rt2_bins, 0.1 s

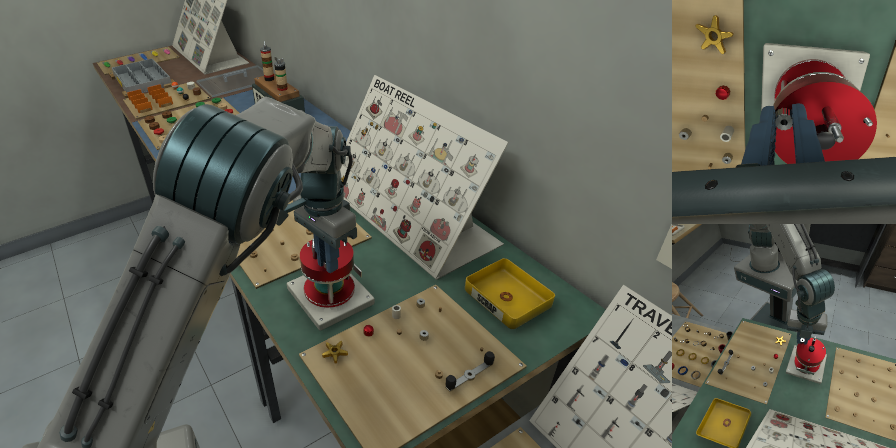R 445 406 123, -1 -1 -100, -37 93 -1, 14. Camera 266 -257 731, 23 76 -61, 94 -33 -5

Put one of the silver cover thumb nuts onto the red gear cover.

0 128 128 127 128 128 94 255
